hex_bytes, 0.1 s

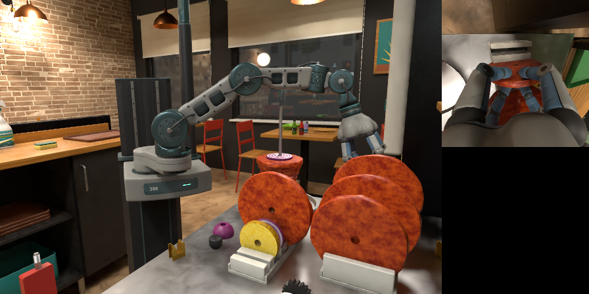R 430 229 841, 29 94 -18, 17 -24 -95, 28, tips 0 -23 158, 24 0 157, 0 24 158, -24 0 158. Base. Camera 382, 0 19 98, 100 3 0

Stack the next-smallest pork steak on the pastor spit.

800800800800800800F118008527CA7788007A98007777AA89F8007A4800800800
